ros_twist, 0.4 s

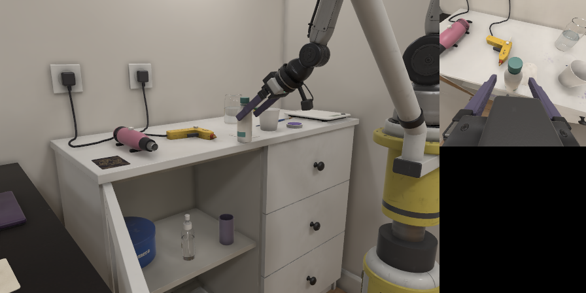R 410 78 447, 75 14 -64, 18 -98 0, 72. Camera -240 711 583, 75 -61 -24, -63 -78 -1

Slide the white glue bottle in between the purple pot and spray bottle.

twist: {linear: {x: 0.062, y: 0.013, z: -0.053}, angular: {x: 0.00, y: 0.00, z: 0.00}}
gripper: {position: 0.072}
